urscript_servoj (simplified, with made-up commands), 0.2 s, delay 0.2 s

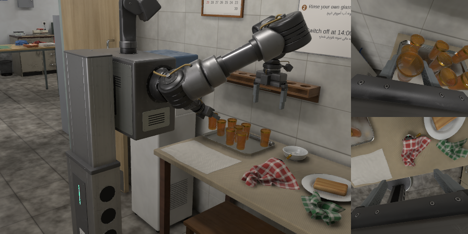R joints 131 42 -115 110 -84 29 152, 479 -326 337, 0 0 -100, 0 -100 0, 110. L joints 83 24 -108 101 -43 -64 147, 666 136 126, 85 -1 -53, -1 -100 0, 53. Torso joints 700. Base. Camera -636 -1086 689, 61 73 -31, 77 -64 2
right: servoj([2.2832, 0.7405, -2.0137, 1.9176, -1.4636, 0.4998, 2.6586])
right: rq_move(0)
left: servoj([1.4523, 0.4138, -1.8799, 1.7631, -0.7495, -1.1256, 2.5603])
left: rq_move(132)
set_torso([0.700])
set_base([0.000, 0.000, 0.0000])

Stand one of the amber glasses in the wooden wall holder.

right: servoj([2.2881, 0.7390, -2.0136, 1.9129, -1.4678, 0.5052, 2.6537])
left: servoj([1.4955, 0.4112, -1.5871, 1.7908, -1.1505, -1.0479, 2.6800])
left: rq_move(139)
set_torso([0.698])
set_base([0.000, 0.000, 0.0003])
